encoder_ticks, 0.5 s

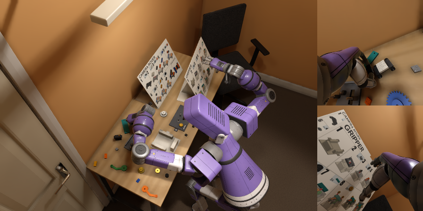R joints 16 76 59 131 64 -68 9, 479 -401 239, 56 -30 -77, 82 29 49, 96, tips 15 -12 123, 21 106 124, 4 106 125, -13 107 122. L joints 136 39 -100 98 60 -88 96, 621 186 36, 0 0 -100, -81 -59 1, 16, tips 17 -25 107, 17 -67 107, 6 -45 63, -10 -42 56. Torso joints 267. Base. Camera -132 691 1495, 41 -40 -82, -72 -70 -2
2232,2916,2723,3542,2779,1271,2154,96,15,-12,123,21,106,124,4,106,125,-13,107,122,3594,2487,906,3159,2735,1043,3145,16,17,-25,107,17,-67,107,6,-45,63,-10,-42,56,267,0,0,2048

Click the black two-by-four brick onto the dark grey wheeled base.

2232,2916,2723,3542,2779,1271,2154,96,15,-12,123,21,106,124,4,106,125,-13,107,122,3587,2485,905,3158,2727,1049,3149,1,18,-37,102,19,-55,102,6,-45,63,-10,-43,56,267,0,0,2048
